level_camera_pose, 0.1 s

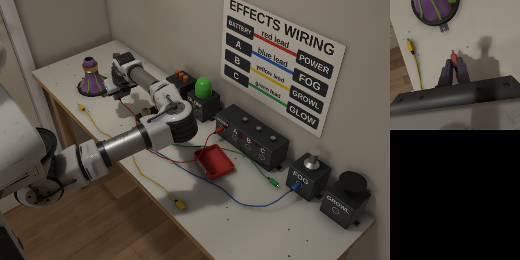R -290 864 1159, -28 87 41, 83 0 56, 12. Base. Camera 923, 0 67 75, 100 1 0
R428716540472587541583500556012 B500500500

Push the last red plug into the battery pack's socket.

R436714542483587547594500534000
